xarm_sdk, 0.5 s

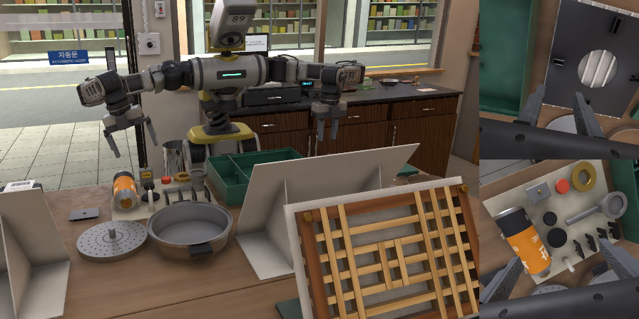R 387 -394 168, 2 27 -96, 17 95 27, 110. L 423 247 145, 0 0 -100, 1 100 0, 40. Base. Camera 1559 -443 564, -89 29 -36, 31 95 -1
right.set_servo_cartesian([386.7, -393.9, 167.7, 164.5, -1.5, 170.1])
right.set_gripper_position(850)
left.set_servo_cartesian([423.2, 247.4, 145.1, 179.9, 0.1, 179.3])
left.set_gripper_position(307)
base.move(0.0, 0.0, 0.0)

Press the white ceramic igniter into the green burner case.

right.set_servo_cartesian([437.6, -375.3, 145.8, 168.4, -1.5, 175.2])
left.set_servo_cartesian([423.2, 247.4, 144.9, 179.9, 0.0, 179.3])
